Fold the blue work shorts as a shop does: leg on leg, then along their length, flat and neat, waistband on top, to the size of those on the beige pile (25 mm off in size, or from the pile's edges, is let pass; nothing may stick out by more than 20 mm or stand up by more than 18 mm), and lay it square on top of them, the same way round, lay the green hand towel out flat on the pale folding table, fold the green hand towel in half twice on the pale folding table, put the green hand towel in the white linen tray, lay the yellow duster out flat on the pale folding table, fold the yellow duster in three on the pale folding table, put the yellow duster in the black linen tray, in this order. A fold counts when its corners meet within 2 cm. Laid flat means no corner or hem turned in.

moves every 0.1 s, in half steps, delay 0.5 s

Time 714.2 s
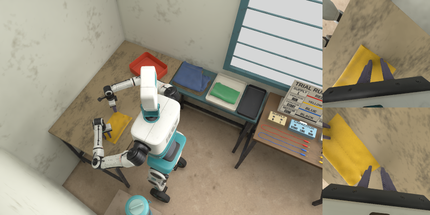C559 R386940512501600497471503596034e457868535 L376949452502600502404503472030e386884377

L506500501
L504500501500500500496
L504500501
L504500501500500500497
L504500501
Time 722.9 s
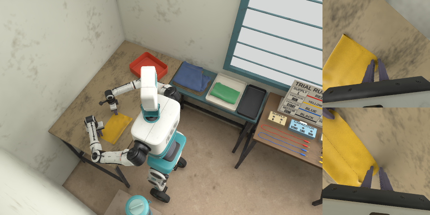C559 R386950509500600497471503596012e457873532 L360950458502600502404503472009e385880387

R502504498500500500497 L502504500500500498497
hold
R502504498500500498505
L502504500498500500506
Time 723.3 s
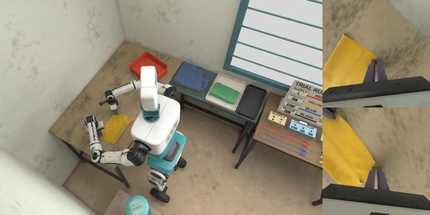C559 R386950508500600497471503596009e457873532 L360950458502600502404502472009e385880386

hold
hold
R500504500500500500495 L502504500500500500495
hold
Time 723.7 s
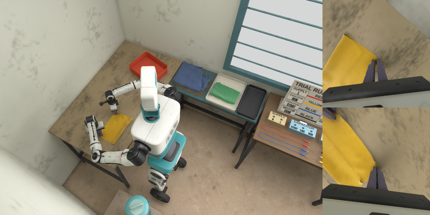C559 R386950508500600497471502596002e458873532 L360950458502600503404503472009e385880387

hold
hold
hold
hold
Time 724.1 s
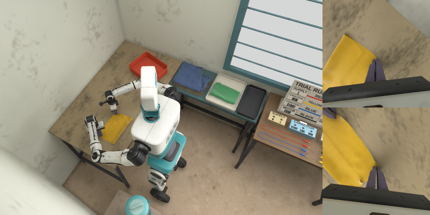C559 R386950508500600497471503596005e457873532 L361950458502600502404503472003e385880387

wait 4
R502500500
R502494500e499490504
R500492500
R498490500500500500514
R498492502500500500511
R499494504500500500523
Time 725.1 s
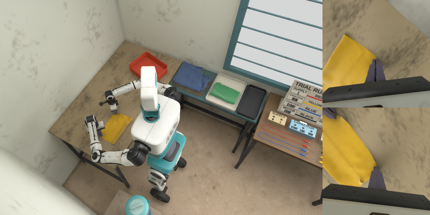C559 R386950508500600497471503596000e457873532 L361950458502600502404502472002e385880387

R497496509
R498496510500500500534
R496498513
R496500513
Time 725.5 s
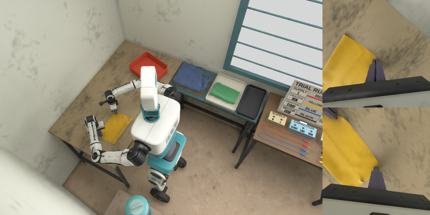C559 R387949508500600497471503596000e457871533 L361950458502600502404502472002e385880387

R497500509
hold
hold
hold
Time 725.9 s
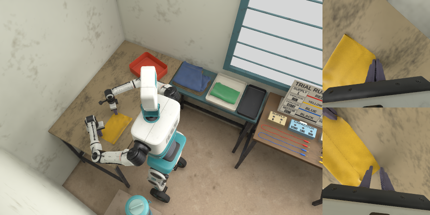C559 R386948510500600497471502596034e457871533 L361950458502600502404502472002e385880387

R499504494500500500504
R499508490
R501510490502500500500
R499510494
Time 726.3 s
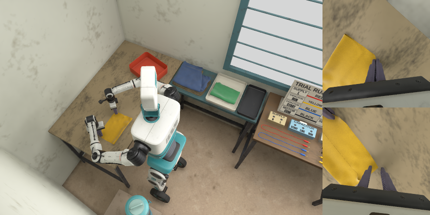C559 R386948511500600497471503596034e457870534 L361950458502600502404502472002e385880387

R499508496
R500508500
R500508500
R500506500
R500504500500500502503
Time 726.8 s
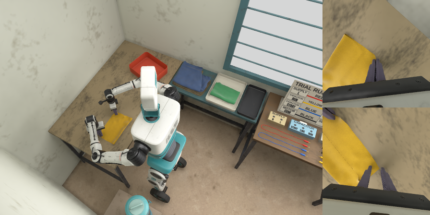C559 R386949510500600498471502596038e457871532 L361950458502600502404502472002e385880387

R500506500500500502503
R500506500500500500503
R500506500500500500497
hold
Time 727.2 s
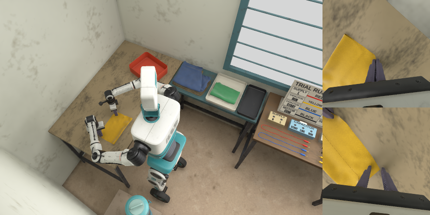C559 R386950509500600498471502596038e457872532 L361950458502600502404502472002e385880387

hold
hold
hold
hold
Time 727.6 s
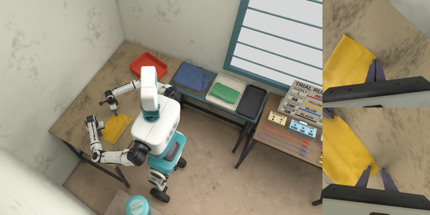C559 R386950509500600498471501596041e457872532 L361950458502600502404502472002e385880387

R502506498502500500495
R501506494502500500490
R503506493
R503506493500500500495
R503506491
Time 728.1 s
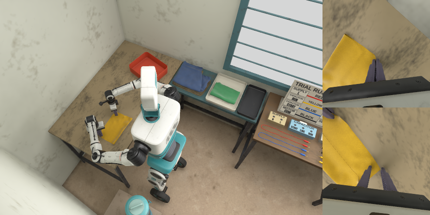C559 R386950509499600498471502596036e457872532 L361950458502600502404502472002e385880387

R503506493500500498495
R505506491
R503506493500500500495
R503506493
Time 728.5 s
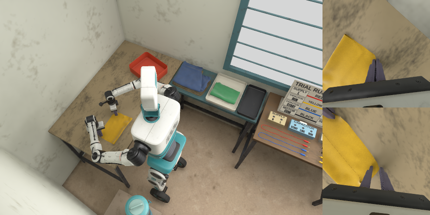C559 R386950508499600499471501596020e457872532 L361950458502600502404502472002e385880387

R503506495500500500497
R503506495
R502506498500500498497
hold
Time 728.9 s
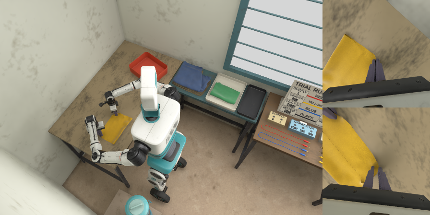C559 R386950507500600499471501596011e457872532 L361950458502600502404502472002e385880387

hold
hold
hold
hold
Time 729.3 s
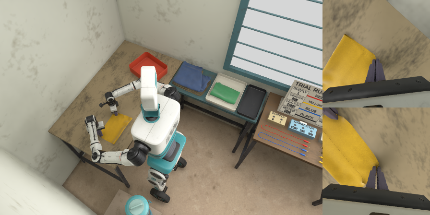C559 R386950506500600499471501596002e457872532 L361950458502600502404502472002e385880387

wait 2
R504494499500492500500 L502494498500508500500e493490495
R506484501500482500500 L504482497498518502500
R507476503500480500500 L506476497499522504500
R508476501500480500500 L508476497498522502500
R508478501502476502500 L507480495500524500500
R510480499502472500500 L509480495500526500500
R514480496500472498500 L511480492500526500500
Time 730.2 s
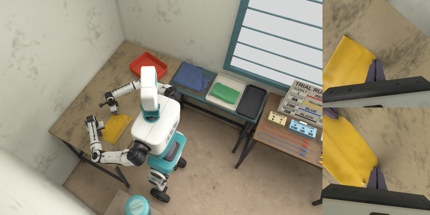C559 R387949506500600499466501594002e457872533 L361949457501600502403502476002e384879386

R516480496500474498500 L513482492500528500500
R515482494500474500500 L515484492500528500500
R517486493500472500500 L517484491500528500500
R521486493500470500500 L517486489500530500500
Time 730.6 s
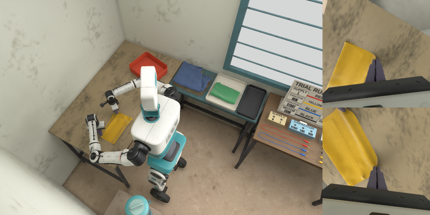C559 R389944506499600500451499587002e458869535 L363944457500600502400500493002e383877384

R523486491500468500500e510486515 L519486489498532500500
R525488490500468498500 L522486487498532500500
R525488490500468498500 L524488484498532500500
R527490488500468500500 L524492484500532500500
